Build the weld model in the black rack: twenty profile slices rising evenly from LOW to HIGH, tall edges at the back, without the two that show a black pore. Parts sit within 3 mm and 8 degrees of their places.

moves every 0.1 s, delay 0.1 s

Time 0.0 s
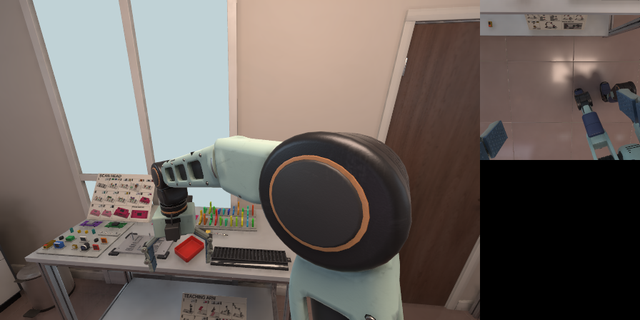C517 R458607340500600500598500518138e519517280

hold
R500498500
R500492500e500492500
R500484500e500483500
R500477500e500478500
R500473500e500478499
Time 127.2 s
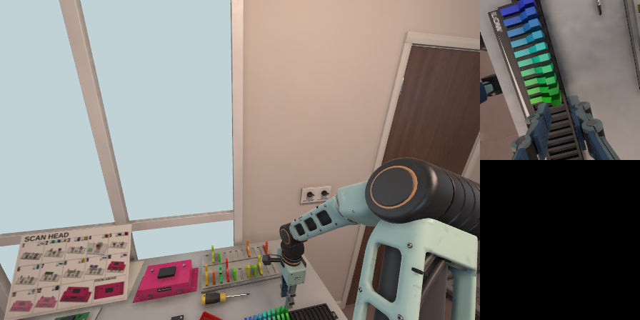C517 R541661358500600500483500599027e559530299

R467494528
R465498530
R464500530
R465500529
R465499528
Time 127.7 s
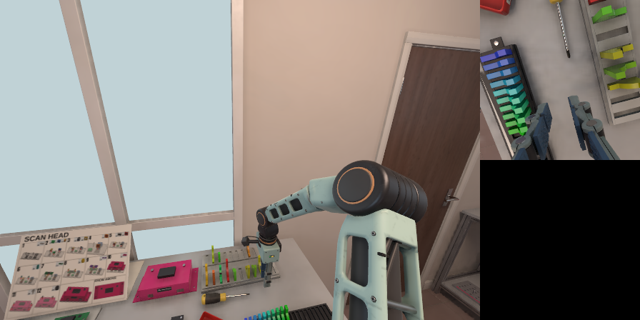C517 R524659372500600499483501599027e554535310

R465500529
R465501529501499500500
R464501529
R464501528
R464500529e480522523
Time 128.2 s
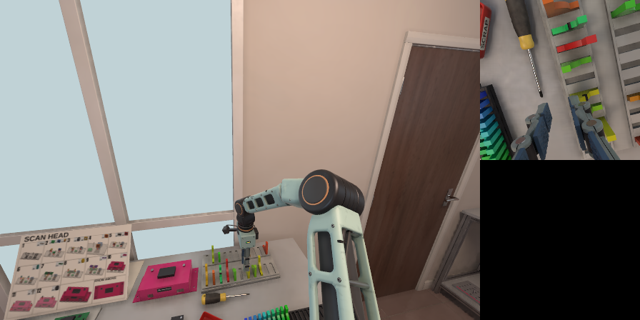C517 R503659389500600499482501598027e542546327

R463499530
R464500530
R465501529
R465506530
R468512528
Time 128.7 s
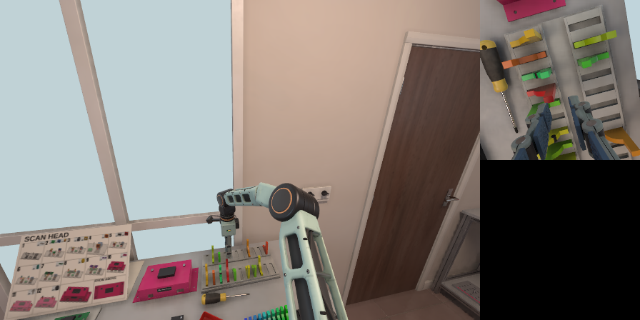C517 R483659406500600499482501598027e527562339

R477520521
R486525513
R494523505
R498518501
R500510501
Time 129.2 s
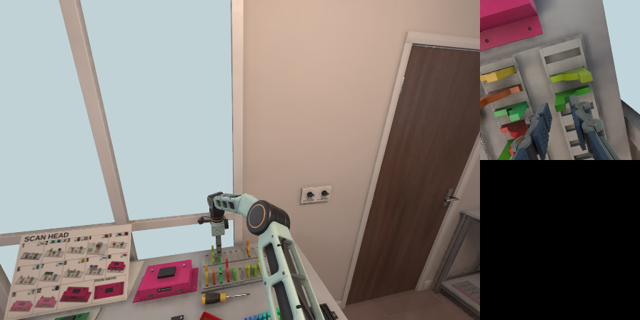C517 R474670414500600500482501598027e519574344

R500506500
R500504500
hold
R500501500
hold
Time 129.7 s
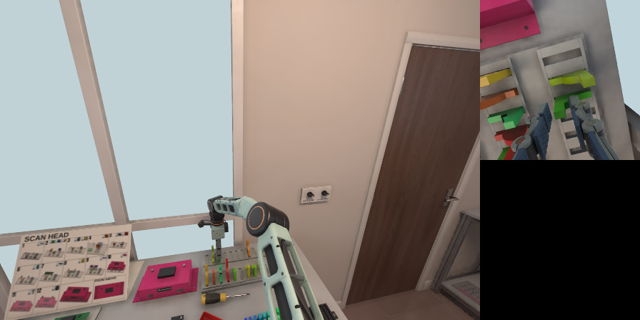C517 R474673414500600500482500598027e519574344

hold
R499500499
R498500499
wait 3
R500500500500500500482
hold
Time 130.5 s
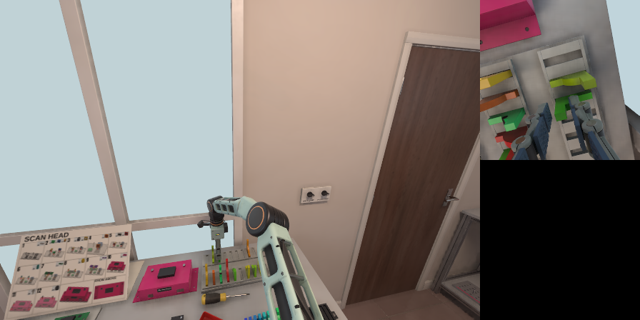C517 R473673413500600500482500598027e519574344

hold
hold
hold
hold
R500500500500500500495
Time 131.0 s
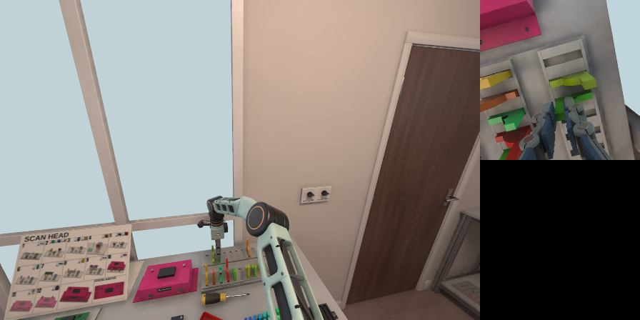C517 R473673413500600500482500598013e519574344

hold
hold
R500495500
R500488500
R500479500
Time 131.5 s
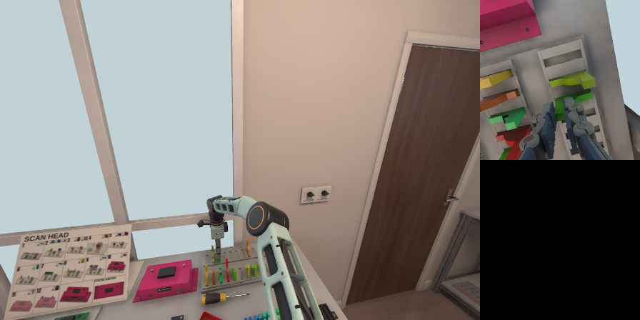C517 R473670413500600500482500598013e519573344

R501473499
R507466495
R513463490500501500500e517474489
R516469487499507500500
R517481487499513500500
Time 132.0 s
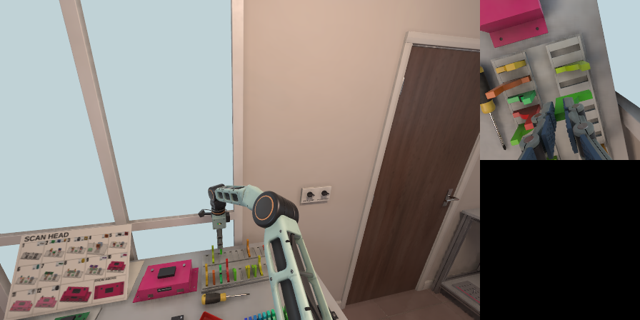C517 R478653410500600501487499599013e524561339

R515490488499517500500
R514493488499519500500
R514495489500519500500
R514496489500518500500
R514497489499518500500
